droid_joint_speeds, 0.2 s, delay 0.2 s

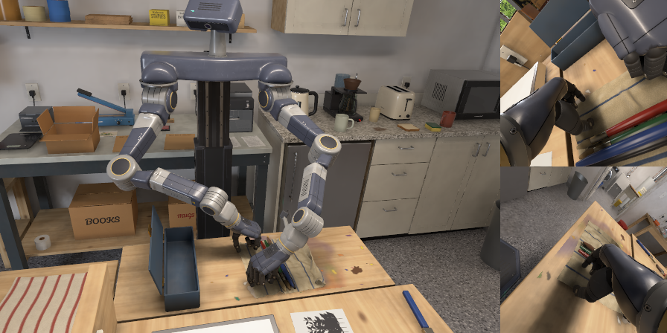R joints 23 53 -92 77 81 -52 -47, 419 54 15, 0 2 -100, -6 100 2, 27, tips 15 18 124, 15 76 125, 6 43 74, -10 40 66, -22 39 59. L joints 19 67 -95 41 118 -56 -80, 578 64 15, 0 -1 -100, -7 100 -1, 26, tips 15 -19 124, 15 -75 126, 7 -44 74, -10 -40 66, -21 -39 60. Torso joints 671. Base. Camera 1336 -169 777, -87 21 -44, 21 98 5

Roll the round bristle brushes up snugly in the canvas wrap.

[-0.11, 0.04, -0.01, -0.05, 0.02, 0.05, 0.06, 0.82, -0.003, 0.005, 0.004, 0.000, 0.000, 0.000, 0.000, 0.000, 0.000, 0.000, 0.000, 0.000, 0.000, 0.000, 0.000, 0.08, -0.01, 0.01, 0.02, -0.01, -0.04, -0.04, 0.73, 0.000, 0.000, 0.000, 0.000, 0.000, 0.000, 0.000, 0.000, 0.000, 0.000, 0.000, 0.000, 0.000, 0.000, 0.000, 0.000, 0.000, 0.000, 0.00]
